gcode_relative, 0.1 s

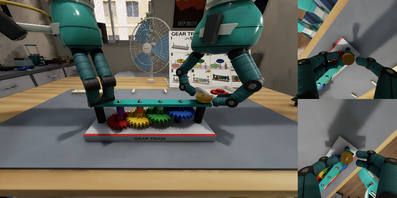R 378 -114 81, 0 0 -100, -77 -64 0, 37, tips 0 -28 130, 12 26 131, -12 27 131. L 377 110 81, 0 0 -100, 76 64 0, 37, tips 0 28 129, 12 -27 131, -12 -27 131. Base. Head 0 26. Camera 191 0 171, 90 0 -44, 0 -100 0

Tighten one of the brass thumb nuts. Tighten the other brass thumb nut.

T1 G91 G1 X0.7 Y0.0 Z-1.0 A0.0 B0.0 C10.3 S27.1
T2 G91 G1 X0.4 Y0.1 Z-0.5 A0.0 B0.2 C10.4 S25.4
